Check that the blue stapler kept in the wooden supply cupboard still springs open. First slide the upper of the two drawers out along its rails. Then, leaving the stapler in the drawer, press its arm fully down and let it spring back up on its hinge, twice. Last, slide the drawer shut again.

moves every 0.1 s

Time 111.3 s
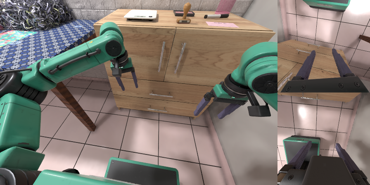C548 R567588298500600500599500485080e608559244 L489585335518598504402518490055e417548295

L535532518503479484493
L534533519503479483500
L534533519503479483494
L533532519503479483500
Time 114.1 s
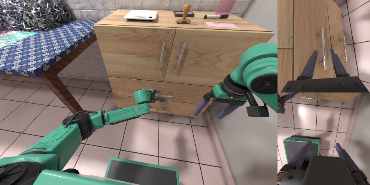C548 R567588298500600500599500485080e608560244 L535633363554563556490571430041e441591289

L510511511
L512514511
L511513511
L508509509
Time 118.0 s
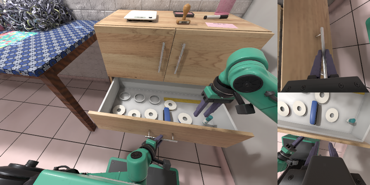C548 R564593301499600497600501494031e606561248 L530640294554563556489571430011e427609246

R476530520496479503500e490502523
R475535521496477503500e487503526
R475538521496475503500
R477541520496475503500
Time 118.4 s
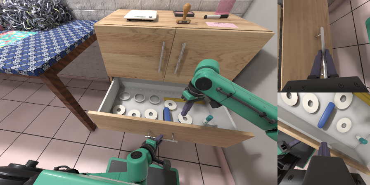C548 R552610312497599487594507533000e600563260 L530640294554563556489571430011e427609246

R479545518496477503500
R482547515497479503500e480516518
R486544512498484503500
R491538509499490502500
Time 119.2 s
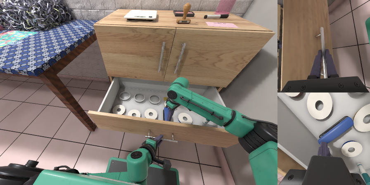C548 R544636319497598481580514559000e588573269 L530640294554563556489571430011e427609246

hold
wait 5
R500500500
R500502501
R499504501
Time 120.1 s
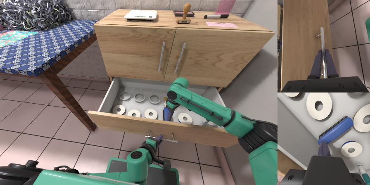C548 R544637319497598481580514558000e588574269 L530640294554563556489571430011e427609246

R499505500
R500505500
R500504501
R500504501
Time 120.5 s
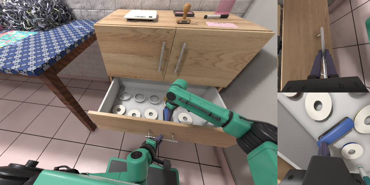C548 R544640320497598481580514559000e588574270 L530640294554563556489571430011e427609246

R500505500
R500505499
R500505499
R500506499
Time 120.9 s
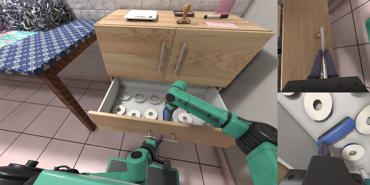C548 R544642320497598481580514559000e587575269 L530640294554563556489571430011e427609246

R500506500
R500506500
R500507500
R500508500
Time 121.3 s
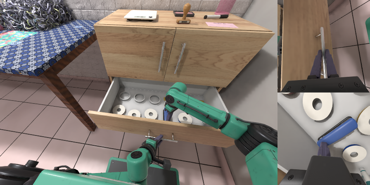C548 R544644319497598481580514559000e587576269 L530640294554563556489571430011e427609246

R501508500
R500500500500500500500 L500500500500500500500
hold
R500500500
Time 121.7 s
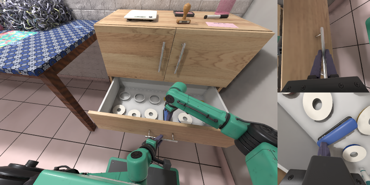C548 R544644319497598481580514558000e587576269 L530640294554563556489571430011e427609246

hold
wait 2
R501494501
R501487502
R501485502
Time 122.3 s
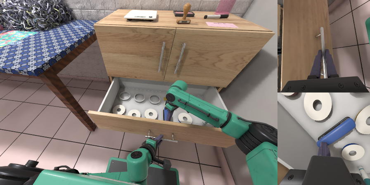C548 R544641320497598481580514559000e587575270 L530640294554563556489571430011e427609246

R501487501
R500496501
R499506499
R499511498
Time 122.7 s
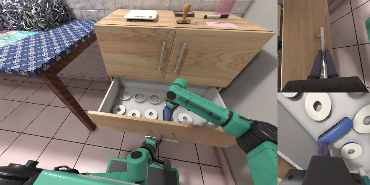C548 R544639320497598481580514558000e587575270 L530640294554563556489571430011e427609246

R499512498
R500512499
R500512499
R500509500
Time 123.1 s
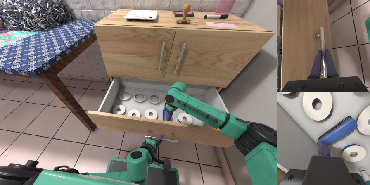C548 R544644320497598481580514559000e587577269 L530640294554563556489571430011e427609246

R501504500
R501496501
R501485501
R501474500
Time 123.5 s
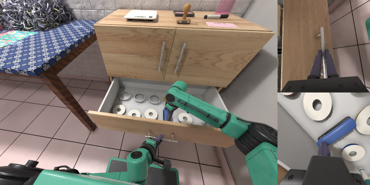C548 R544641320497598481580514558000e587576269 L530640294554563556489571430011e427609246

R500471498
R500480498
hold
hold
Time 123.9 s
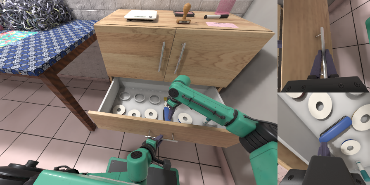C548 R545633319497598481580514558000e589573269 L530640294554563556489571430011e427609246

hold
R500496500
R500491501
R500482503
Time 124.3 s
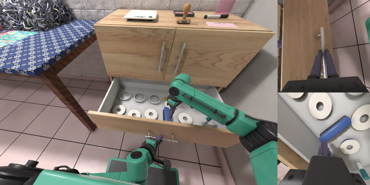C548 R545631320497598481580514559000e589573270 L530640294554563556489571430011e427609246

R500471505
R500461506500500500531 L500500502
R501454507 L501500505
R501451509499500499540 L502500512
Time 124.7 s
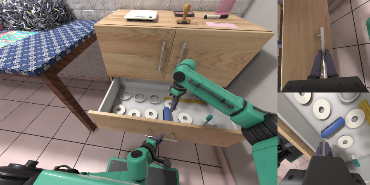C548 R545613323497598481580513559022e588567273 L530640295554563556489571430011e427609247

R501451511499500499540 L503500521
R501454512500500500540 L504500530
R502459512500500500533 L506500537
R502469510 L507500543
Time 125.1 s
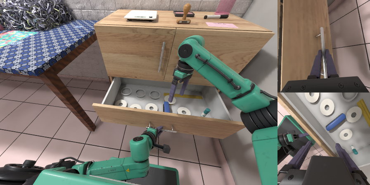C548 R546594328498598481580513559080e584558278 L532640309554564555489570430011e431610253

R501480507 L507500547
R501489503 L507500549
L507501549
R500499500 L507501548
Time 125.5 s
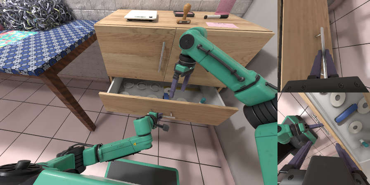C548 R546590329498598481580513558080e583552279 L536640331554563555489571430011e437609263

L507501547
L507501547
L507501547
L507501545
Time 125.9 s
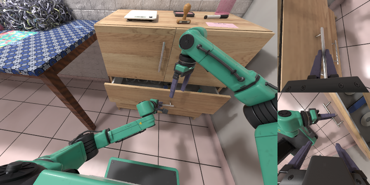C548 R546590329498598481580513558080e583552279 L539640352554563555489571430011e446605274

L506501542
L505501535
L504501528
L503501520
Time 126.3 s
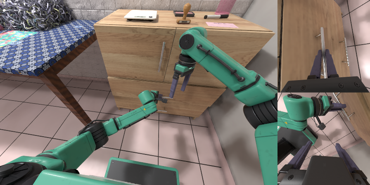C548 R546590329498598481580513558080e583552279 L541640368554563555489571430011e455598283

L502501513
L501501504
R500499500 L501500504
hold
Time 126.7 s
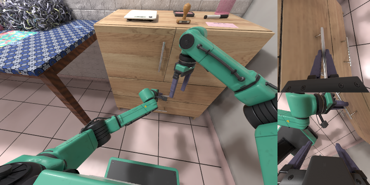C548 R546589329498598481580513558080e583552279 L542640370554563555489570430011e458597284

hold
hold
R500500500e501496500 L500500503501500500529
hold
L499500502
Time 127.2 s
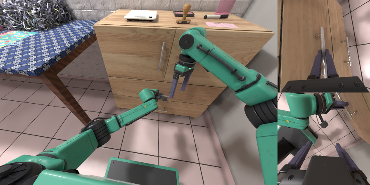C548 R546590329498598481580513558080e583551279 L542640370554563555489570430011e458597284

L499500502501500500534
L497498500
L495495497501500500540
R500499499 L491489489500500500516
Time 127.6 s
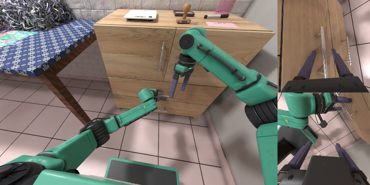C548 R546590329498598481580513558080e583551278 L540639369554563556489571430051e456597283

L486484484500500500528
L484482481
L484481479
L485484477e477505492
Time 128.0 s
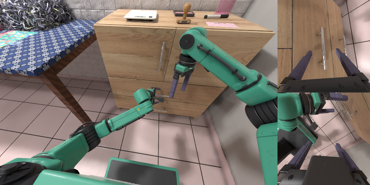C548 R546590329498598481580513558080e583551278 L535633363554563556489571430079e446600280

L487487478
L491491483
L495495489
hold
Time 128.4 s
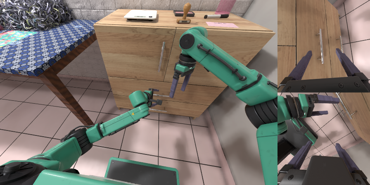C548 R546590329498598481580513558080e583551278 L530628354554563556489571430079e440602277

L499499498
hold
hold
hold
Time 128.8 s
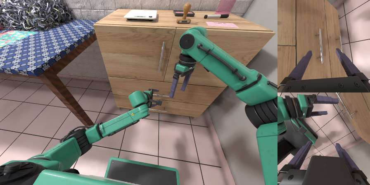C548 R546590329498598481580513558080e583551278 L530628354554563555489571430079e439602277

hold
hold
hold
hold
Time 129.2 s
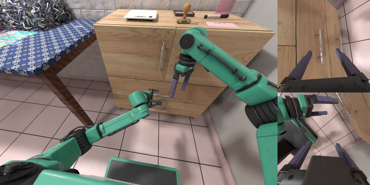C548 R546590329498598481580513558080e583551278 L530628354554563555489571430079e439602277

done
